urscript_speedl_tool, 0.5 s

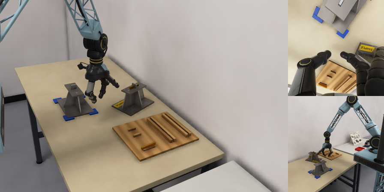R -185 666 1191, 1 100 3, 48 -3 88, 27, tips 0 -27 175, 30 123 159, 0 24 177, -30 125 157. Camera 1614, 3 48 88, 100 -6 0

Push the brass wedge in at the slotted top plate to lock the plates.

speedl(in_tool([-0.220, -0.041, 0.027, -0.02, 0.01, -0.67]), a=5)
rq_move(231)
set_thumb([0.000, 0.008, -0.001])
set_index([0.000, -0.002, 0.003])
set_middle([0.000, -0.011, -0.001])
set_ring([0.000, -0.002, 0.000])
